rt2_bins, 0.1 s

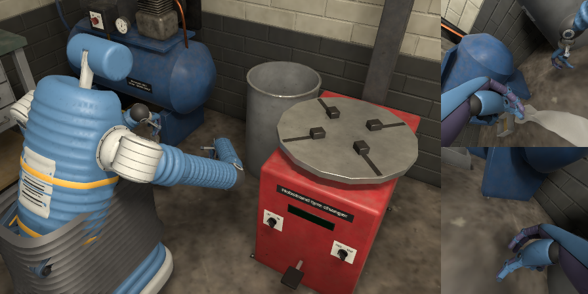R 888 25 117, -17 11 -98, 81 59 -7, 50, tips 15 9 144, 24 74 142, 6 74 142, -9 31 71. L 630 191 423, 6 15 -99, -97 -21 -9, 0, tips 11 -38 143, 21 -47 142, 4 -49 142, -9 -36 58. Camera -512 -952 1584, 66 43 -62, 54 -84 -1

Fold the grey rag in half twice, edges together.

0 115 135 127 136 134 127 145 128 128 128 128 128 128 128 128 128 128 128 128 128 128 128 128 128 128 255 128 128 128 128 128 128 128 128 128 128 128 128
